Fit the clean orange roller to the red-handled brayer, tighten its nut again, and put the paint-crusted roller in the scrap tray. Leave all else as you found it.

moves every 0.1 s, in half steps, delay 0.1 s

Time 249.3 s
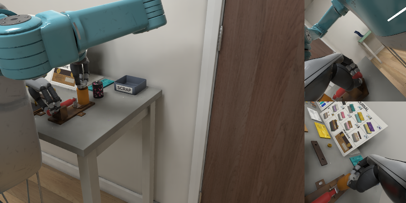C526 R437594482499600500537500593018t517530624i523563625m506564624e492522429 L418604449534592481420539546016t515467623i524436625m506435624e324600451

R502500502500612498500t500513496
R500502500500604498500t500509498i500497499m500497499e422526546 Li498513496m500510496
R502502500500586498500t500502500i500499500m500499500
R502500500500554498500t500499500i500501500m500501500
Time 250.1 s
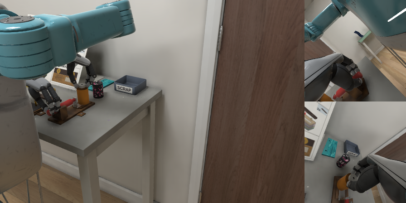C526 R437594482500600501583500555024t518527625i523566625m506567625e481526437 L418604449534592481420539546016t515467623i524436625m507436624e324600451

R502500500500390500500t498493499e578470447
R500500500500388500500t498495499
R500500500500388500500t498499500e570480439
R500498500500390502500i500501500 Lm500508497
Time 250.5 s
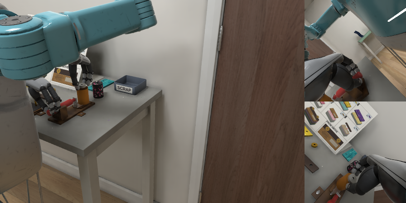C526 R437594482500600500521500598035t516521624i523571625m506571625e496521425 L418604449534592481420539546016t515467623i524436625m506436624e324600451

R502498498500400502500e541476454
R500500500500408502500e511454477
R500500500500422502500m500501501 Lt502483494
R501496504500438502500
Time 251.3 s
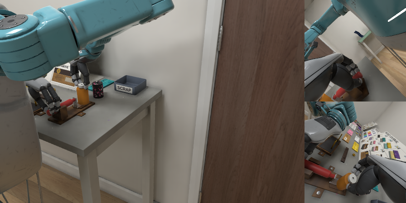C526 R438594482500600500420500560035t515522625i523572625m506572626e502520419 L418604449534592481420539546016t515467623i524436625m506436624e324600451

R500500500500420500500e494610512
R502502500500408500500
R500502500500398500500
R498500500502392500500
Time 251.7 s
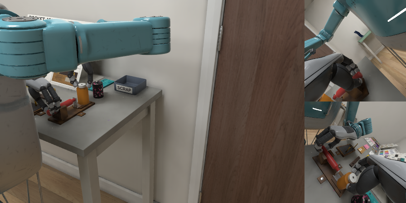C526 R438594482500600500401500510035t515522625i523572625m506572626e497538424 L418604449534592481420539546016t515467623i524436625m506436624e324600451

R498500500502388500500e413504567
R500500502502388498500
R500500502502388498500t500501500i500501501m500499500e393480563
R500500502501388496500t500506500i500496501m500494500
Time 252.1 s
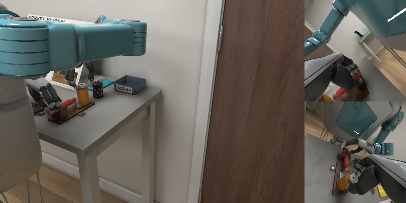C526 R438594482498600500430499429035t515522625i524572625m506572626e478538438 L418604449534592481420539546016t515467623i524436625m506436624e324600451

R500498502501390496500i500496500
R500500502501402496500t500505500i500493500m500494500
R502500502503422495500t500502500i500497500m500498500e449484518
R502500502503450495500t500508498i500496499m500497498
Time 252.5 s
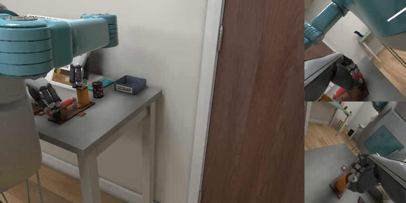C526 R438594482498600500490499400025t516526625i524566626m506565626e463536444 L418604449534592481420539546016t515467623i524436625m506436624e324600451

R502498502501478496500t501518494i499492497m500493496 Lt503482494
Rt501525491i499489496m499489495
R500500502t501525491m499488495
Rt500526490i498490497m499487495
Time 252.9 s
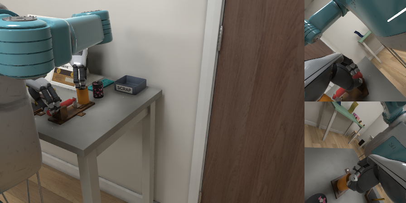C526 R438594482498600499500499400018t518530623i524562624m506565625e461535444 L418604449534592481420539546016t516467623i524436625m507436624e324600451

R500500502502504498500t500526490m500486494
R500500500502524498500t500527490i498490497m500485494
R500500500502550498500t500525491i499491497m500486495
R500500500502580498500t500523492i499492497m500487495
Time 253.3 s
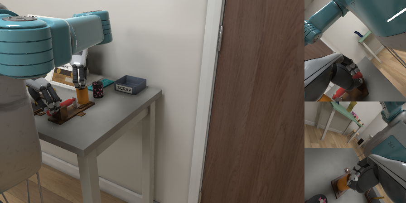C526 R438594482499600499489499401017t517530624i523561624m506564625e464536444 L418604449534592481420539546016t516467624i524436625m507436624e324600451

R500502500502602498500t500520493i499494498m500490496e584506473
R500500498500612498500t500517495i499496499m500491497
R500498500500614500500t500515496i499497499m500492497e607502447
R500500500500614500500t500513496m500491497
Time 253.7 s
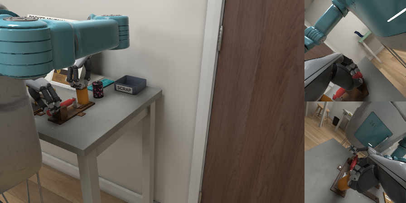C526 R437594481500600500426500433018t515530624i523561624m506565625e482537436 L418604449534592481420539546016t516467624i524436625m507436624e324600451

R500500500500614500500t500512496m501492497e598494433
R498500502500614500500t500510497i500497499m500491497
R498500502502610500500t500512497i499496499m500490497e570470437
R501500504502596502500t501513496i499495499m500490496e547450454
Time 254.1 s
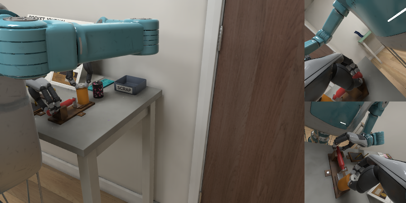C526 R437594481501600499400501507019t515530624i524562624m506566625e500534422 L418604449534592481420539546016t516467624i524436625m506436624e324600451

R501500504502584502500t501514496
R501500504502576500500
R501500504502568500500t501514496e497434497
R501500504502560500500e488434503
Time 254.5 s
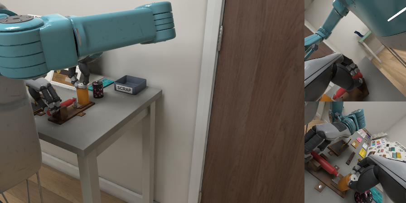C526 R437594481500600500422500562019t516530624i523562625m507565625e503522418 L418604449534592481420539546016t515467624i524436625m506436624e324600451

R500500502500558500500t500512497i499497499m499491497
R500500502500564500500
R501500504500570500500t501511497m499492498
R501500504502574500500t502508498i500500499m500494498
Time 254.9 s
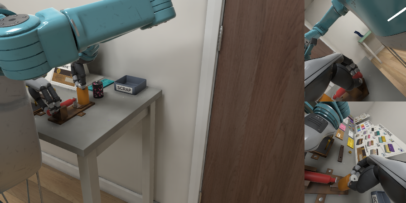C526 R436594481500600499462500592019t513529624i523561624m507565625e501519419 L418603449534592481420539546016t515467624i524436625m506436624e324600451

R501500504502578500500e478520528
R501498504500580500500t504509498i500499500
R501500504500578500500t505511497i499497500m499492497
R500500502500578500500t507516495i499496499m499490496e452514544
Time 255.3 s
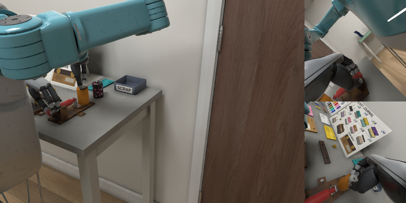C526 R437594482500600500516500599020t512529624i523562624m507566625e496523426 L418603449534592481420539546016t515467624i524436625m506436624e324600451

R500500502500578500500t508515496
R500500502500580500500
R502500502500580500500t511514496e439514540
R502500502500578498500m499492497
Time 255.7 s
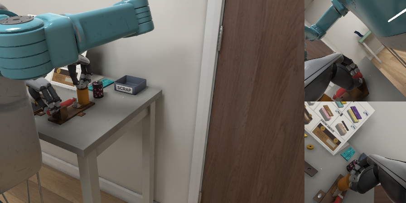C526 R437594482499600501561500580019t511529624i524563624m507564625e485527434 L418604449534592481420539546016t516467624i524436625m506436624e324600451

R500500502500568498500
R498500502500542500500t513516496i499495499m499494498
hold
Rt509518495i499494499m499491497
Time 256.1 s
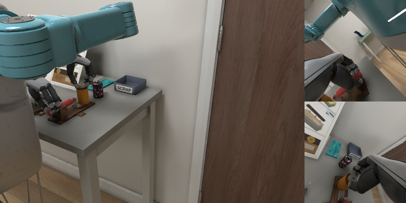C526 R437594482500600501586500551019t514529624i524562625m506565625e479529438 L418603449534592481420539546016t516467624i524436625m506436624e324600451

Rt508516495i498494498
Rt507514496i498495498m499492497
R500500502t503506499i499498499m500496499
Rt500499500i501500500m501500500
Ri501501500m501501500
Rt501499500i500502501m500502500
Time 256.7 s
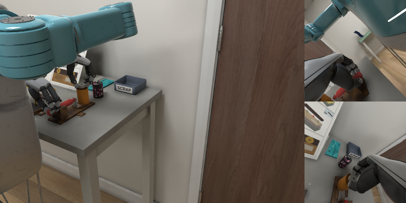C526 R437594483500600501586500551021t514527624i524562625m506565625e479529438 L418603449534592481420539546016t516467624i524436625m506436624e324600451

R500500500t501499500i500503500m500503500
Rt501497500i500504500m500504500
Rt501494500i500506500m500505500
Rt501496500i500506501
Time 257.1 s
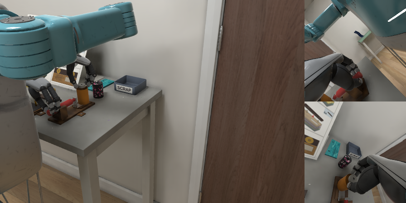C526 R437594483500600501586500551032t515523624i524569625m506571625e479529438 L418603449534592481420539546016t516467624i524436625m506436624e324600451

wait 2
Lt502483494i499511497
hold
R500502500500484500500
R500502500500460500500
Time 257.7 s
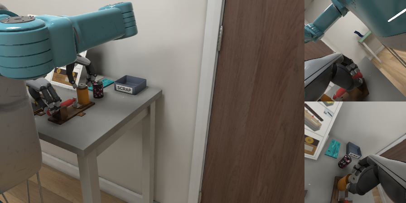C526 R437594483500600501584500554035t515522624i524571626m506572625e480529438 L418603449534592481420539546016t516467624i524436625m506436624e324600451

R500500498500438500500e540478477
R500498498500424500500 Lt502484495i498510497
R500500498500416500500
R500500498500414500500t500501500i500497500m500499500e561484453 Lt502485495
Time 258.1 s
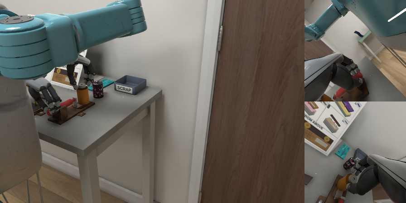C526 R437594482500600500547500588035t515522624i524571626m506572625e490525431 L418603449534592481420539546017t515467624i524436625m506436624e324600451

R500500498500420500500t500505500i500493500m500495500
R500498498500432500500 Lm499507497
R500500500500456502500t500505500i500495500m500495500
Rt500504500m500495500
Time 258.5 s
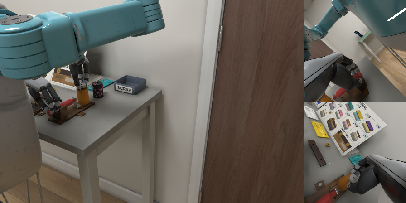C526 R437594482500600500503500600025t515526624i524565626m506568625e498523423 L418603449534592481420539546017t515467624i524436625m506436624e324600451

R500500502500518500500t500501500m500499500e488498511
R500500502498548500500t500507498i499495498m500497498
R500500502500564500500t501514496i498491497m500494497 Lt502484494i498511496m500508497
R500500502500570500500t502517495i498491497m500492497e454510539
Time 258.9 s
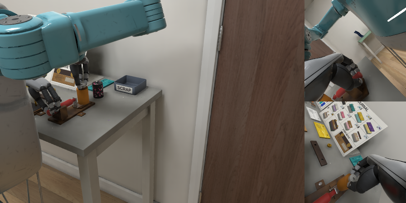C526 R437594482500600500526500596020t513528624i524561625m506565625e494524427 L418604449534592481420539546016t515467623i524436625m506435624e324600451

R500500502500570500500t504518495m499491497 Lt503483494
R500500502500570500500t507518495 Lt503481493i499512496m500509496
R502500502500570500500t510516495i499495498e446516535 Lt503479493i498513496m499510496
R502500502500572498500t513515496i499496499m500492497 Lt503479492
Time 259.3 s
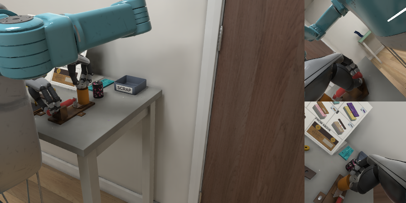C526 R437594483499600501570500572017t511530623i523558624m506566625e484527435 L418604449534592481420539546016t515467623i524436625m506435624e324600451

R502502502500572498500t509514497m500490497
R502502500498570500500t506512497e452514523 Lt503481493
R503502495498550500500t500506498i500499500m499492497
Rt498502500i500501501m499492498
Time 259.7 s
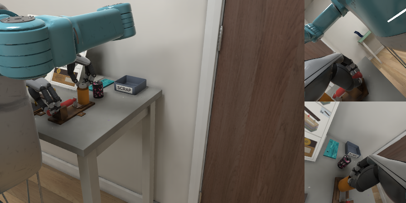C526 R437594484499600501593500536010t519536623i523556624m507566626e475530440 L418604449534592481420539546016t515466623i523435625m505435625e324600451

Rt498500500i500502501m499493498
Rt498499500i501503501m499494498 Lt503483494
R499502494t497498500i501503501m499495498
Rt498499500i500501500m499497499
Rt500501500i499499500m500499500
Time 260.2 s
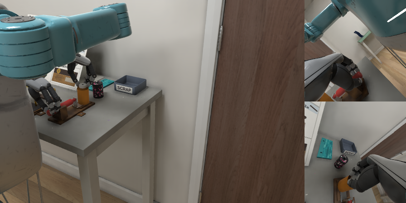C526 R437593483500600501595500531016t518532623i523559625m507567626e475530440 L418604449534592481420539546016t515466623i523435625m505435625e324600451

Rt501501500m500501500 Li499513496m500510496
Rt501500500i500500499m500501500
Rt500498500i500501500m500501500
Rt499497500i500502500m500502500 Li498512496
Rt498492500i500510500m500506499 Lt502484495
Rt498491501i500515500m499508499
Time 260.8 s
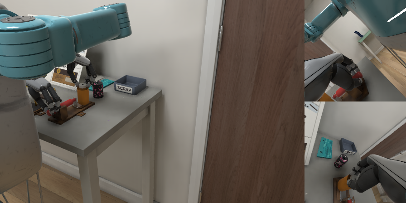C526 R437594483500600500595500531020t519530624i523561625m507570626e475530440 L418604449534592481420539546016t515466623i524435625m506435625e324600451

R500500500500500500500t497492501i500516500m499504499
Ri500507501m499500500
R500494500t498496500i500502500m500499500e498488500
R500478500t499497500e496466501
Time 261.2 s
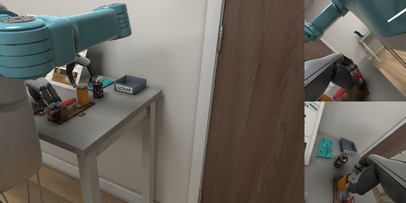C526 R437593483500600500595500531039t516521624i523576625m506575625e475529440 L418603449534592481420539546016t515467624i524436625m506436624e324600451

R503464497500496500500t500496500i500501500m500502500e502454498
R514458491500492500500t500497500e522454487
R527462482500484500500 Lt501489497i499507498m500506498
R535474476500472500500 Lt500497499i500502499m500501499
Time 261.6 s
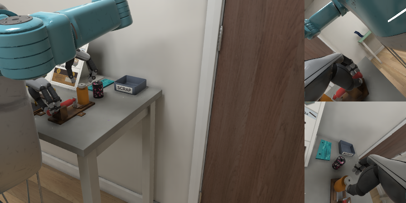C526 R439586481500600501594500535044t515517624i523577625m506576625e478520438 L418603449534592481420539546016t515467624i524436625m506436624e324600451

R542486470500464500500 L498496502t500501500i500499500m500499500
R544492469498460500500 L493480504t500501500i500499500m500499500
R544492469498460500500 L491464514500498500500
R544492469500460500500 L501456533501492504500t500502500i500499500m500499500
